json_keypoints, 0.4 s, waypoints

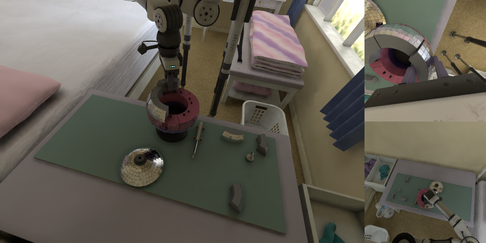R 563 -62 199, 0 1 -100, -86 -51 -1, 40. Base. Camera 1069 97 604, -64 -12 -76, -26 96 7
{"arm": {"points": [562.5, -63.4, 318.9, 588.6, -47.2, 199.0, 536.7, -77.7, 198.7]}, "base": [0.0, 0.0, 0.000]}

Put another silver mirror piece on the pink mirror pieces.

{"arm": {"points": [562.6, -63.7, 316.3, 587.6, -48.1, 196.5, 538.1, -77.2, 196.2]}, "base": [0.0, -0.1, 0.000]}
